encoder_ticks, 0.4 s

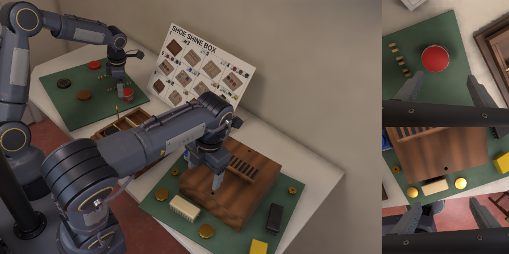R joints 10 -6 2 104 -20 81 1, 333 -333 1124, 0 0 -100, -10 -100 0, 80. L joints 0 33 0 86 -23 63 -27, 518 243 979, 0 0 -100, -62 -79 0, 74. Torso joints 530. Base. Camera -108 -627 1825, 55 44 -71, 66 -75 5
2156,1977,2076,3227,1823,2965,2064,80,2043,2425,2047,3030,1791,2759,1742,74,530,0,0,2048

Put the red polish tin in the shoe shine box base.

2156,1977,2076,3227,1823,2965,2064,80,2048,2438,2043,3042,1786,2732,1746,74,530,0,0,2048
